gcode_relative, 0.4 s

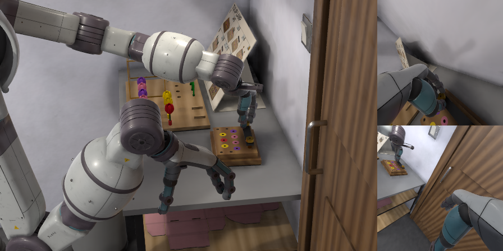R 419 -406 257, 0 0 -100, 100 0 0, 119, tips 21 -13 152, 30 130 154, 6 130 155. L 847 120 81, 0 1 -100, -72 -69 -1, 12, tips 22 -43 152, 34 -78 154, 8 -73 153. Base. Camera -42 -1424 1068, 36 80 -49, 90 -42 -3

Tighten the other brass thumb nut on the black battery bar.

T2 G91 G1 X-0.8 Y1.2 Z0.1 A0.0 B-0.2 C-42.3 S0.0
T2 M100 (thumb) -0.1 -0.9 -0.2
T2 M100 (index) 0.0 2.5 -0.9
T2 M100 (middle) 0.2 1.0 -0.2
